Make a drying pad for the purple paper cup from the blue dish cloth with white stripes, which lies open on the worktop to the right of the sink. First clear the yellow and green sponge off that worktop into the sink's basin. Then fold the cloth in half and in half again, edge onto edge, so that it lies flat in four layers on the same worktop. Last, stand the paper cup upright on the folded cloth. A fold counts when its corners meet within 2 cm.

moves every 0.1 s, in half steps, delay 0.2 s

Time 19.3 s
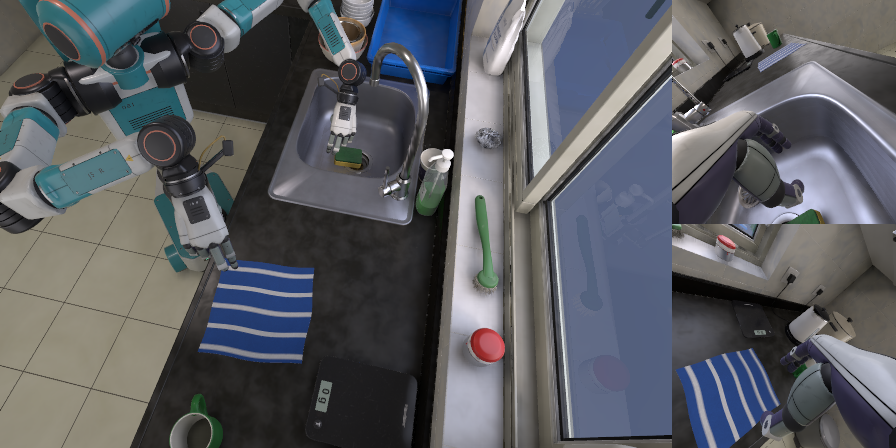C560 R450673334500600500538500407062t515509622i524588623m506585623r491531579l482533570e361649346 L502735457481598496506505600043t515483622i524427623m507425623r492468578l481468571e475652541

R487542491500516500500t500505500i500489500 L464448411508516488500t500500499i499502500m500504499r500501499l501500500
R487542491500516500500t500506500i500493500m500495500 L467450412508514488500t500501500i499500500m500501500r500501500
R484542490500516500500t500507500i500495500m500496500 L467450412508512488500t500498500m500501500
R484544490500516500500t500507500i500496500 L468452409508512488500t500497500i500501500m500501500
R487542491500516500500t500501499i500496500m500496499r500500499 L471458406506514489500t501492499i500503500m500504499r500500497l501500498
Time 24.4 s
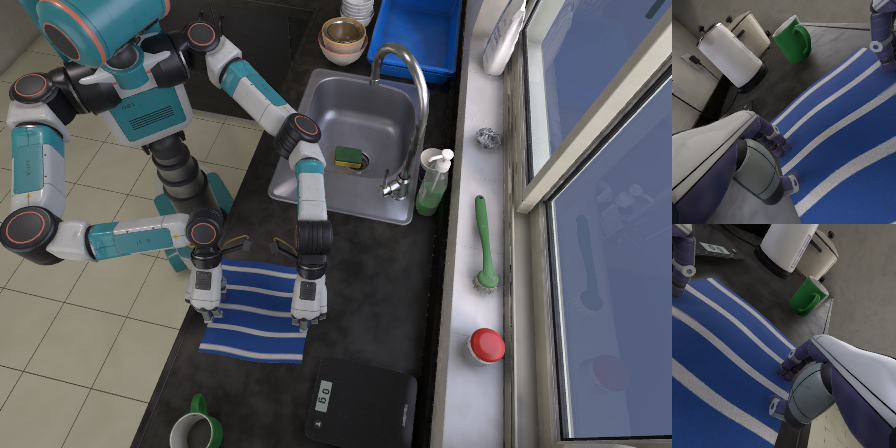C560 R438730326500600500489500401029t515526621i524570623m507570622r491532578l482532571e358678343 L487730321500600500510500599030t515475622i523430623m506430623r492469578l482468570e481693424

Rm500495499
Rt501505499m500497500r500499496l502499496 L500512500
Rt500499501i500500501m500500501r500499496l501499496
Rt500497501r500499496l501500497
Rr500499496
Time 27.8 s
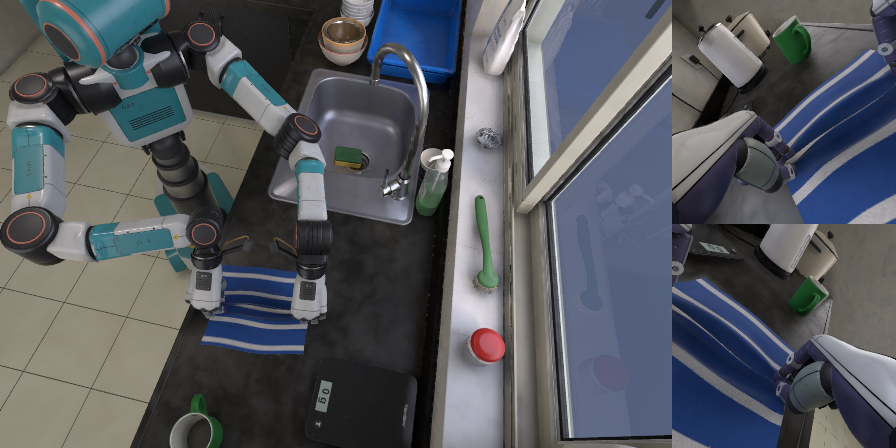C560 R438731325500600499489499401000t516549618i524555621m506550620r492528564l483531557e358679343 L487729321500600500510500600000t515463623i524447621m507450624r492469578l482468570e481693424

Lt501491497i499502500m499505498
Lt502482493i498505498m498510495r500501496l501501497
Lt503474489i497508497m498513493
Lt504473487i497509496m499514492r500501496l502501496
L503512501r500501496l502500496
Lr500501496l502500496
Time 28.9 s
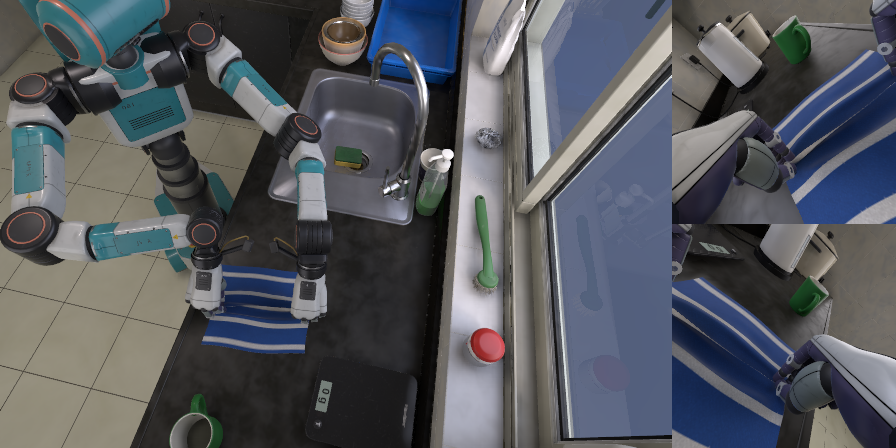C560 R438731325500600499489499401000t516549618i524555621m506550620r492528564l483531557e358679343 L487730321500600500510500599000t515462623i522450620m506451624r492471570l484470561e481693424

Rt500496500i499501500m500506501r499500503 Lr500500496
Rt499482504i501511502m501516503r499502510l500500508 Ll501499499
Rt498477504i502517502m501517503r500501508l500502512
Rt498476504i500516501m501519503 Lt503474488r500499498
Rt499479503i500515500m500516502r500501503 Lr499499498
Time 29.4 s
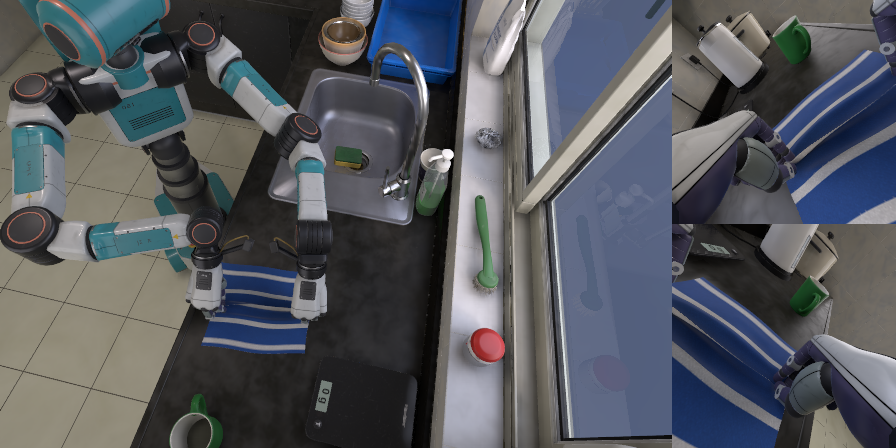C560 R438731326500600499489499401001t516542619i523558622m506557621r492529571l482530562e358679343 L487730321500600500510500600000t515462623i522450620m506451624r492472565l483469557e481693424

Rt499484502i499510499m500513502r500501503l500501504
Rt499485502l500500502 Lr499500498
R498512501i500501500m500509502r499501502 Lr500500498
Rt500500501m500503501r499500500
R498510501t501512498i500494500m500497500r500499497l501500498
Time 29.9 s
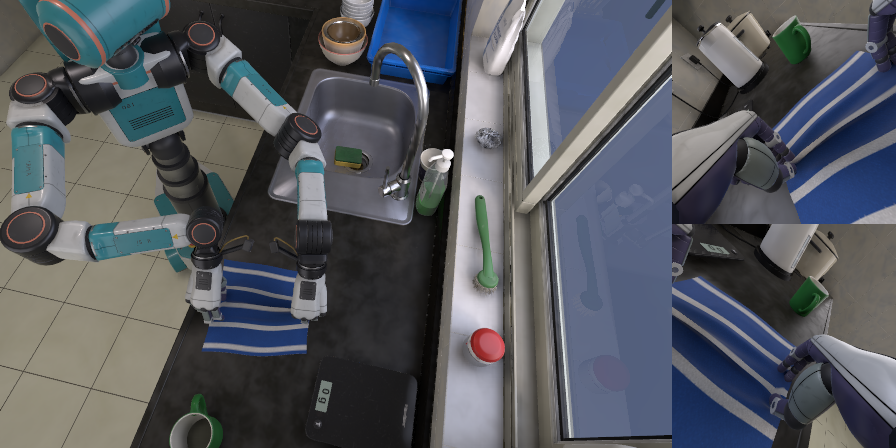C560 R438730325500600499489499401031t515527620i523576622m506570622r492531577l481532570e358679343 L487730321500600500510500600000t515462623i522450620m506451624r492471565l483469557e481693424

R498508501t502520494i499491499m500492498r500499496l502499496
Rt502519494i499491499m500491498r500499496
Rt501510497r500499496l502500496 L500512500
Rt500499502i500498500m500499501r500499496l502500496
Rt499494504m500502502r500499496l501500496
Rt499493504i501501501r500499496l501499496
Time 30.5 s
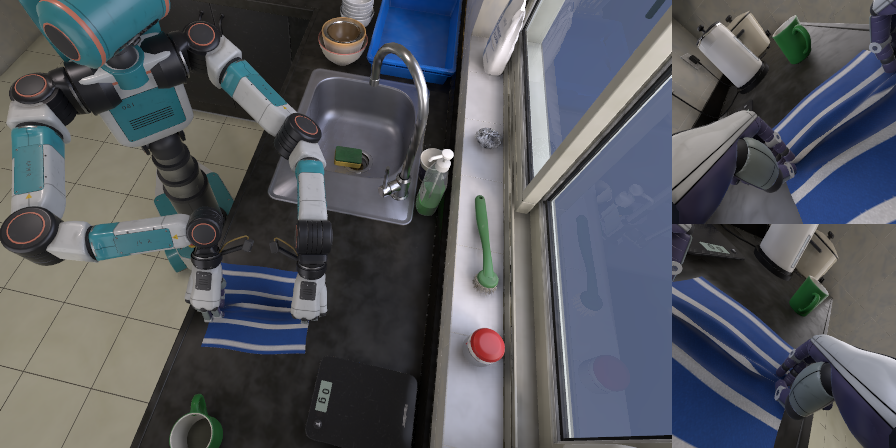C560 R437731325500600499489499401002t517547615i523566622m506561620r492530573l483531565e358679343 L487730321500600500510500600000t515462623i522450620m506451624r492471564l483469557e481693424

Rt499494503r500499496l500500497
Rr500500497l500500499
Rt500496502r500501499l500501502
R500500500t499495502m500502501r500501501l500500505
R501500502r500501503l500500505
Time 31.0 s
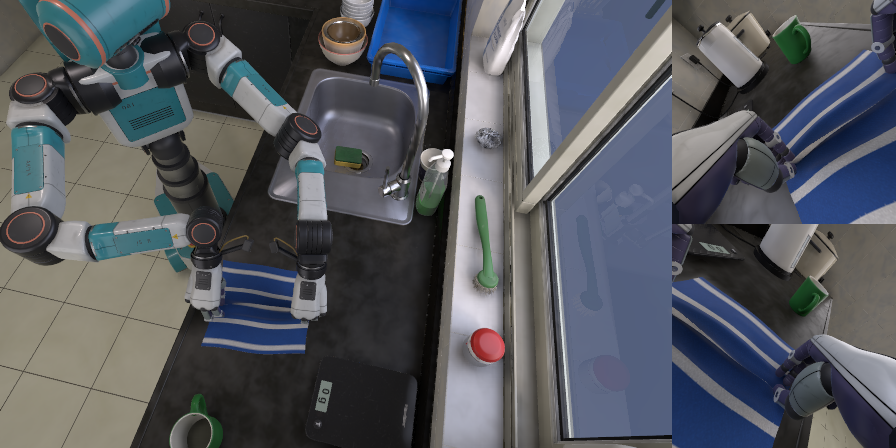C560 R437730326500600499489499401008t516541619i523567623m506562621r492529569l483531560e358679343 L487730321500600500510500600000t515462623i522450620m506451624r492471564l483469557e481693424

R501496502502498499500i500501500r500501503l500500505
R502488504m500501501r500501503l500501504
R501482502t500497501l500501504
R501486502t500491501m500504501r499501503l500502506
R501492502501500502500t500489500i500502500m500506500r499501503l500501504
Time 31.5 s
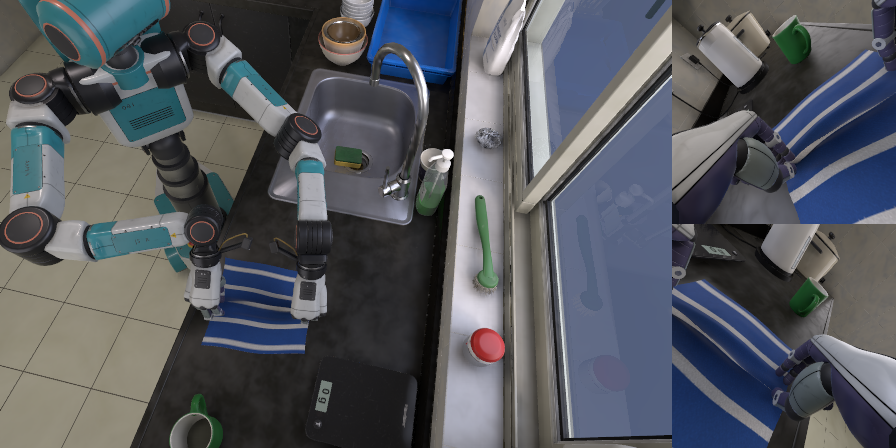C560 R438728326500600500490500400014t515536621i523568623m506564622r492530574l482531566e357678343 L487730321500600500510500600000t515462623i522450620m506451624r492471564l483469557e481693424

Rt500491500
R500500500m500503500r500500501
hold
hold
Rl500500501
hold
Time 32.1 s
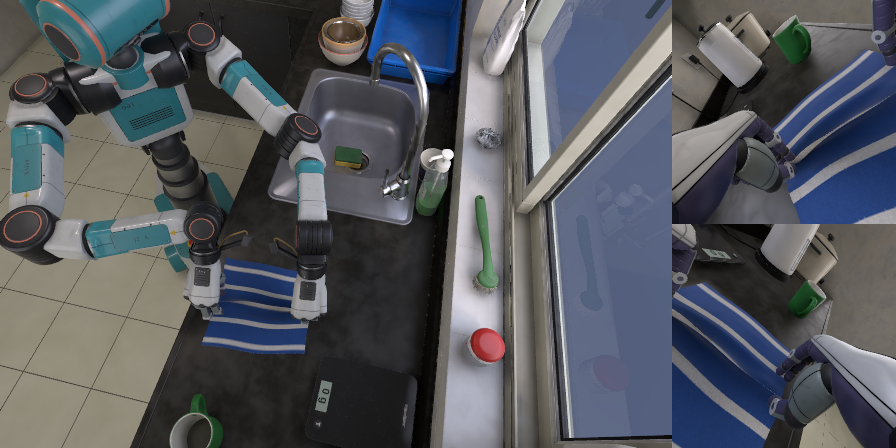C560 R437727327500600501490501400030t515525622i524570623m506570623r491532578l481532570e358677343 L487730321500600500510500600000t515462623i522450620m506451624r492471564l483469557e481693424

hold
hold
R501502497
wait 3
Rt500503500i500499500m500496500
Rt500504500i500497500m500495500
Rt500504500
Rt500503500i500497500
Rt500501500i500501500m500499500
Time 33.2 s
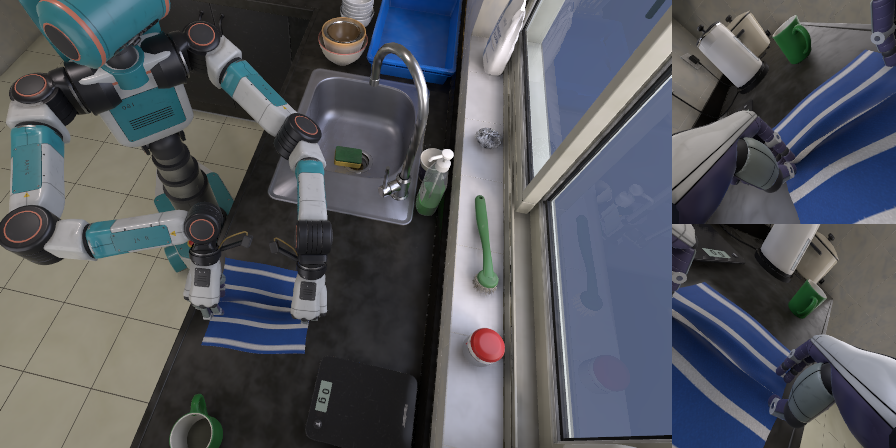C560 R438727326500600501490501400026t515527622i524569623m506567623r491532578l481532570e358677343 L487730321500600500510500600000t515462623i522450620m506451624r492471564l483469557e481693424

Rt501508498i500497500m500495499r500499497l501500499
Rt500501500i500499500m500501500r500500499l501501500
Rt500504499m500498499
R501502502t499497501m500503500r500500501
R501506506l500500501
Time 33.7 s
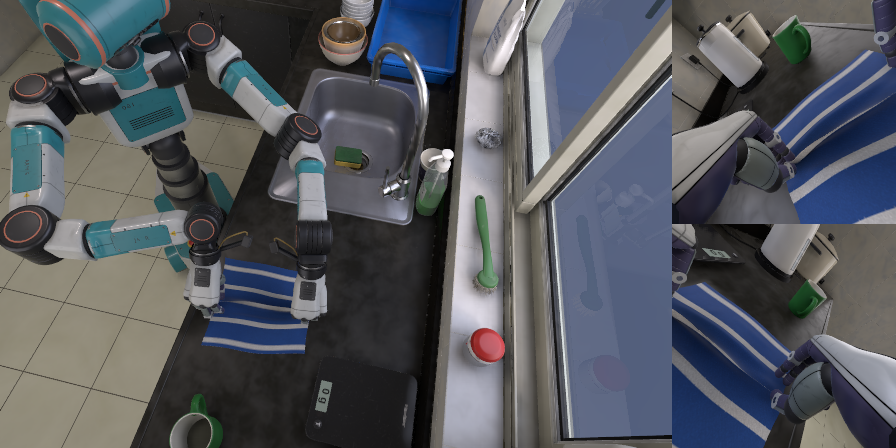C560 R438727326500600501490501400017t515533621i524565623m506564622r491531578l482532570e358677343 L487730321500600500510500600000t515462623i522450620m506451624r492471564l483469557e481693424

R501510508499500498500m500502501
R501510506
R501508502
R500506500
R500504500
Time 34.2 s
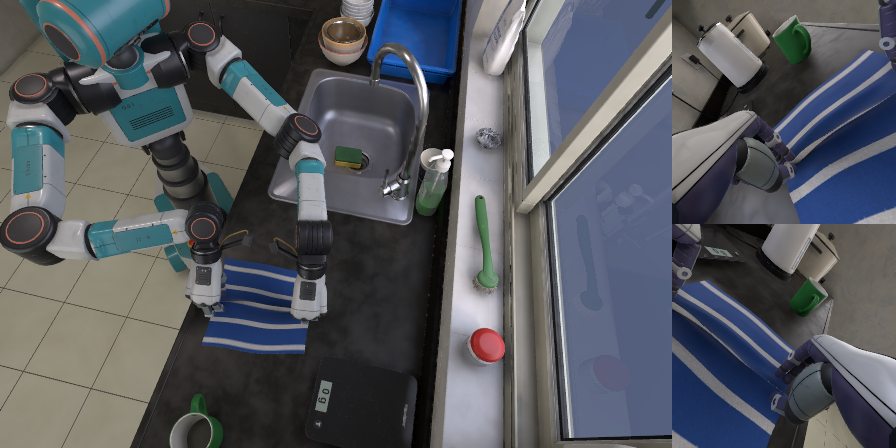C560 R438729328500600500490500400020t515531622i524566623m506565623r491531579l482532570e358678343 L487730321500600500510500600000t515462623i522450620m506451624r492471564l483469557e481693424

R500504500
R502504499
hold
hold
hold
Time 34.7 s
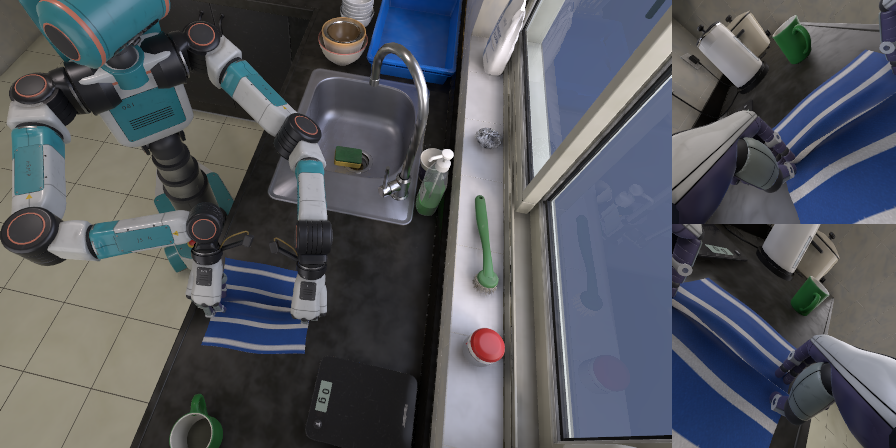C560 R438730328500600500490500400020t515531622i524566623m506565623r491531579l482532570e358679343 L487730321500600500510500600000t515462623i522450620m506451624r492471564l483469557e481693424

Rt500495500i500503500m500504500
Rt500492500i500507500m500509499
Ri500506500m500510499
hold
Rm500501500
Rm500498501
Rt501505499m500500501r500500499
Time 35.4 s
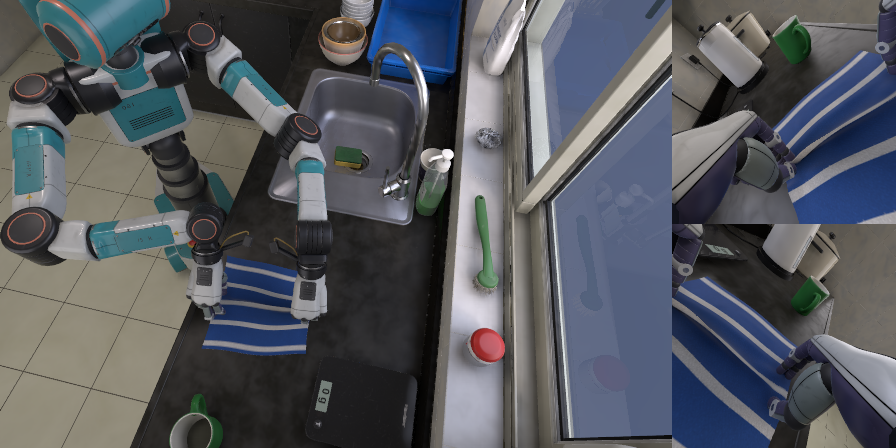C560 R438730328500600500490500400035t515523622i524572623m506575622r491531579l482532570e358679343 L487730321500600500510500600000t515462623i522450620m506451624r492471564l483469557e481693424

Rt501510498i500497500m500498500r500499496l501500498
Rt501515497i499494500m500496499l502499496
Rt500496501i500501500m500499500r500500501l500500501
Rr500501502l500501502
hold
Rl500501501
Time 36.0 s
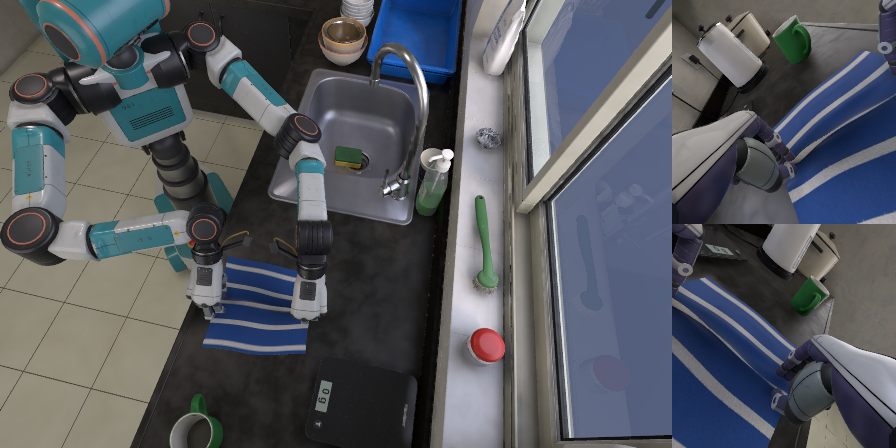C560 R438730328500600500490500400021t516533620i523568623m506571622r491531576l482531568e358679343 L487730321500600500510500600000t515462623i522450620m506451624r492471564l483469557e481693424

hold
hold
R500496500
R501494502
R500496504
R500502504
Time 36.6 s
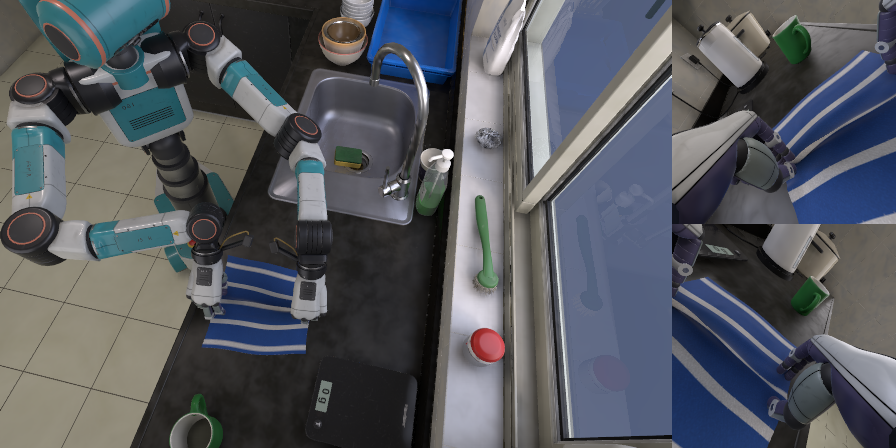C560 R438730328500600500490500400033t515524622i523572623m506572623r491532578l482533570e358679343 L487730321500600500510500600000t515462623i522450620m506451624r492471564l483469557e481693424

R501504502
R502506499
R502506499
R500506500
Rt500499500
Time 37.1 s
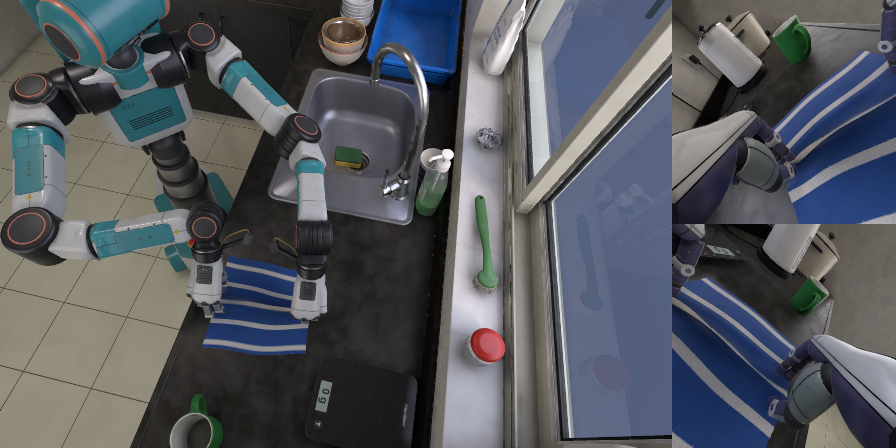C560 R438730329500600500490500400034t515524622i523572623m506572623r491532578l482533570e358679343 L487730321500600500510500600000t515462623i522450620m506451624r492471564l483469557e481693424

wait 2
Rt500503500i500498500m500497500
R500506500t500504500i500497500m500496500
R500508500i500497500
Rt500503500i500497500m500496500
Rt500503500i500497500
Ri500497500m500497500
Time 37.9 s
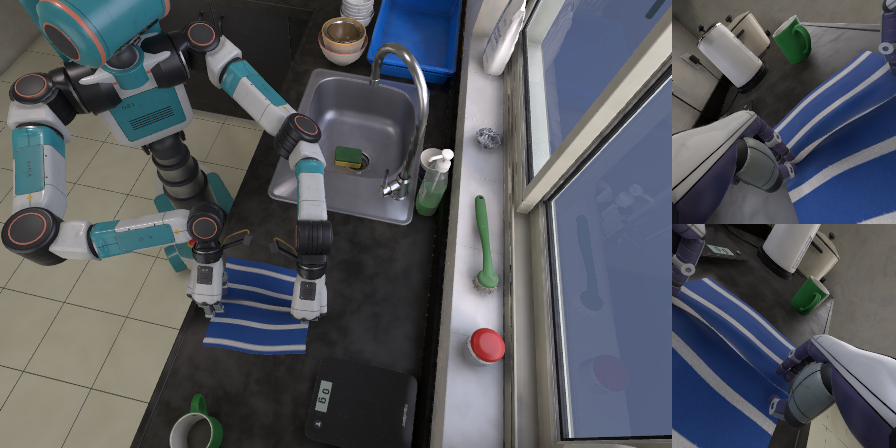C560 R438730329501600500490500400028t515526621i523570623m506569622r491532578l482533570e358679343 L487730321500600500510500600000t515462623i522450620m506451624r492471564l483469557e481693424

Rt500503500i500497500m500497500
R500508500t500503501i500497501m500497501
Ri500497500m500497501
R500510500t500503501i500495500m500497501
Rt500505500i500495499m500496500
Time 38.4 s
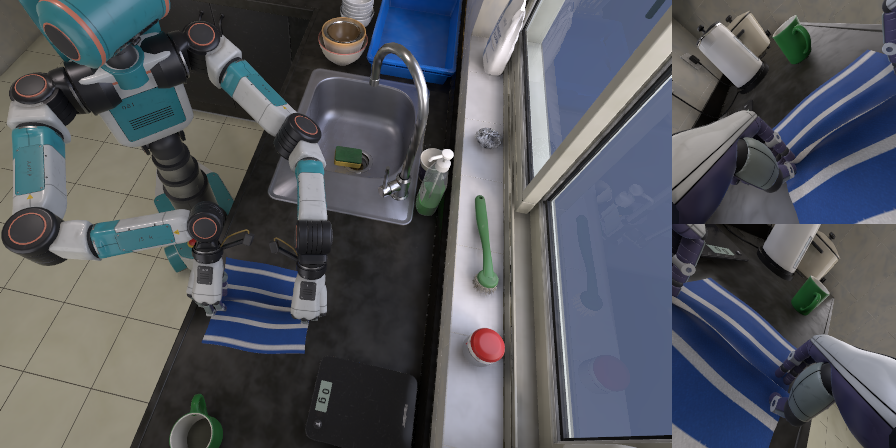C560 R438730329501600500490500400020t515530622i523565623m506564622r491532578l482533570e358679343 L487730321500600500510500600000t515462623i522450620m506451624r492471564l483469557e481693424

R497510499t500505500m500495500
R497508499t500506500i500497500m500495500
Rt500505500i500499500m500496500
Rt500505500m500496500
R499510498t500505499i500498499m500496500
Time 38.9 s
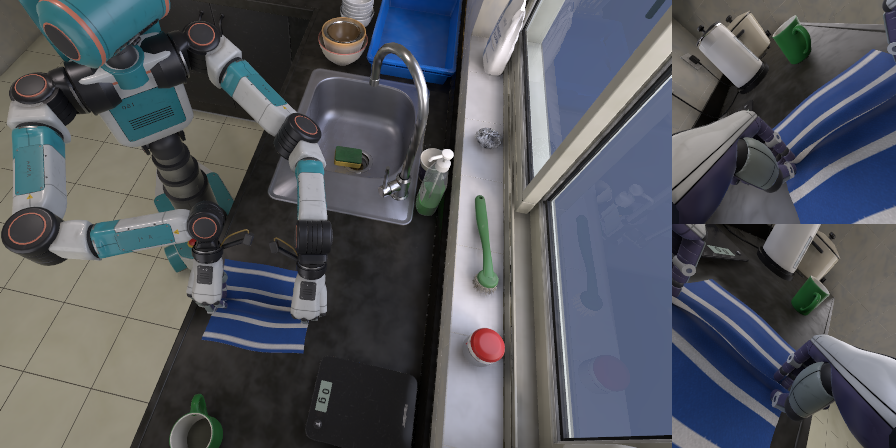C560 R438730329501600500490500400008t515535622i524559622m506557623r491532578l482533570e358679343 L487730321500600500510500600000t515462623i522450620m506451624r492471564l483469557e481693424

Rt500505500i500496499m500495500
R500508500t500505500i500499500m500495500
Rt500501500i500502501m501500500
Ri500501500m500500499
R500510500501500502500i500497499
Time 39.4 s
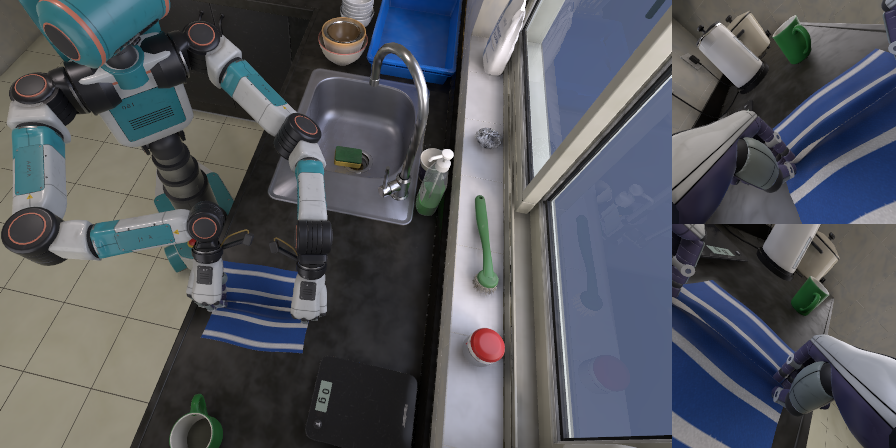C560 R438730329501600500490500400001t515539623i524557622m506553624r491532578l482533570e358679343 L487730321500600500510500600000t515462623i522450620m506451624r492471564l483469557e481693424

Ri500497499
Ri500502501
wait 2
Ri500498500
Ri500496499
Ri500496499
Ri500496499
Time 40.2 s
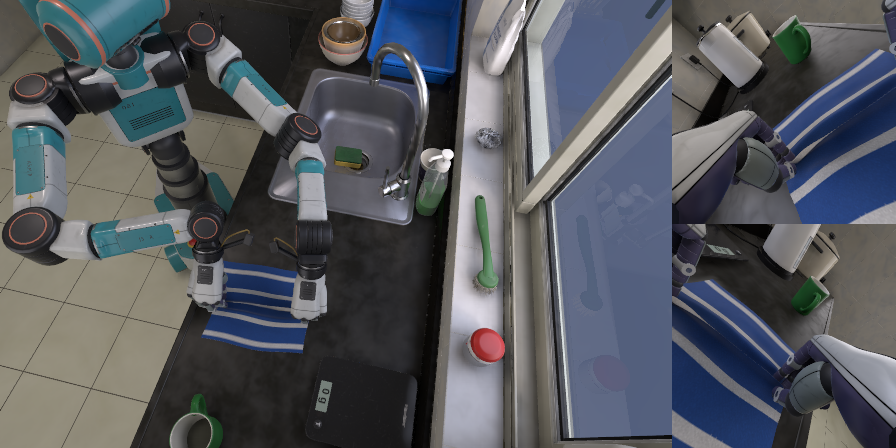C560 R438730329500600500490500400002t515539622i524558622m506553623r491532578l482533570e358679343 L487730321500600500510500600000t515462623i522450620m506451624r492471564l483469557e481693424

Ri500496499
Ri500496499
Ri500496499
Rt501505498i499498499m500498499
Rt502514495i498495498m499494497r500499496l501499498
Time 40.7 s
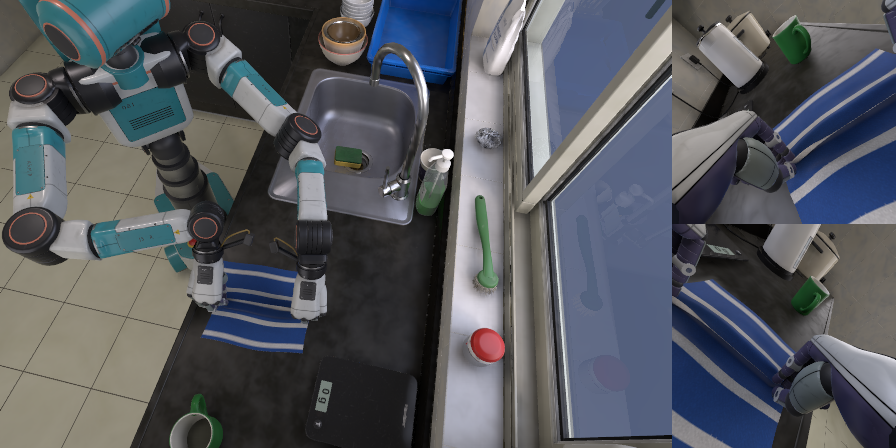C560 R438730329500600500490500400000t515539622i524551620m506553623r491532578l482533570e358679343 L487730321500600500510500600000t515462623i522450620m506451624r492471564l483469557e481693424

R498510501t503522490i497491496m499490495l502499496
Rt503524489i497490496m499489494r500499496
Rt503523489r500499496l502499496
Rr500499496l501499496
Rr500499496l501499496
Rr500499496l501499496
Rr500499496l501500496
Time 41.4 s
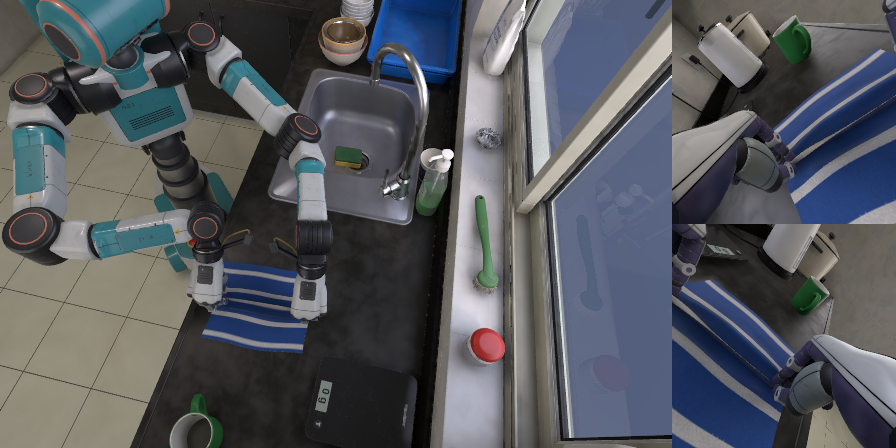C560 R438730329500600500490500400000t515540622i523552620m506553622r492530573l483531564e358679343 L487730321500600500510500600000t515462623i522450620m506451624r492471564l483469557e481693424

Rr500499496
Rr500499496
Rr500500496l500501498
Rr500500496
R499504498 L500506500
R499492498r500500497 L500498500
R499474498 L500478500
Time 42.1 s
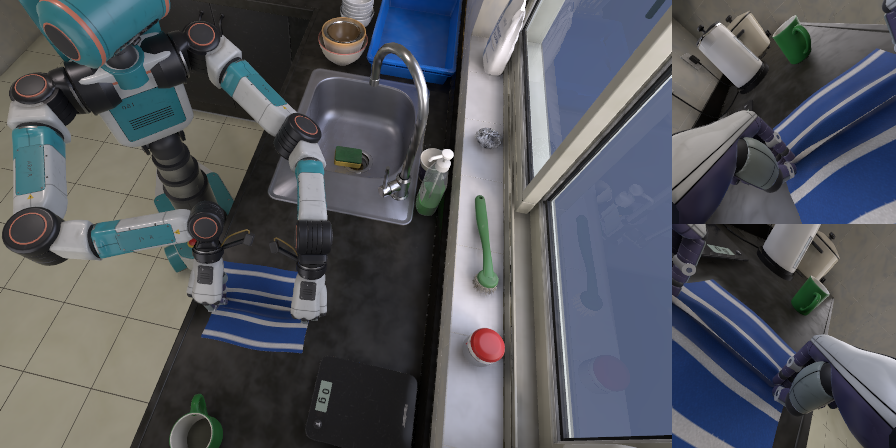C560 R438730329500600500490500400000t515540622i523552620m506553622r492529566l483531557e358679343 L487730321500600500510500600000t515462623i522450620m506451624r492471564l483469557e481693424

R500450500 L500454500
R498436495 L500438496
R496436486 L499438487500502500500
R497438473e497462497 L496440477
R496440462 L497438469
